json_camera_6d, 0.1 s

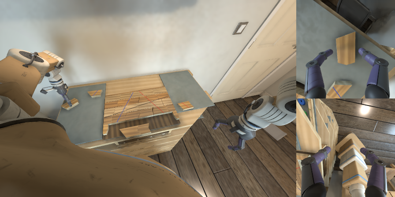R 352 181 467, -1 63 78, 33 74 -59, 79, tips 0 -48 146, 0 47 147. L -562 21 691, -13 74 66, -75 -51 42, 68, tips 0 43 146, 0 -42 146. Base. Camera 604, 0 -63 -78
{"right": {"position": [0.352, 0.181, 0.467], "rotation": [0.943, -0.253, 0.214, 0.331, 0.736, -0.590], "gripper": 0.079, "thumb": [0.000, -0.048, 0.146], "index": [0.000, 0.047, 0.147]}, "left": {"position": [-0.562, 0.021, 0.691], "rotation": [-0.649, 0.438, -0.622, -0.748, -0.513, 0.421], "gripper": 0.068, "thumb": [0.000, 0.043, 0.146], "index": [0.000, -0.042, 0.146]}, "base": [0.000, 0.000, 0.000]}

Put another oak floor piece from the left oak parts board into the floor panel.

{"right": {"position": [0.352, 0.181, 0.468], "rotation": [0.943, -0.253, 0.214, 0.331, 0.736, -0.590], "gripper": 0.079, "thumb": [0.000, -0.048, 0.146], "index": [0.000, 0.047, 0.147]}, "left": {"position": [-0.562, 0.030, 0.705], "rotation": [-0.649, 0.438, -0.622, -0.748, -0.517, 0.416], "gripper": 0.068, "thumb": [0.000, 0.043, 0.146], "index": [0.000, -0.042, 0.146]}, "base": [0.000, 0.000, 0.000]}
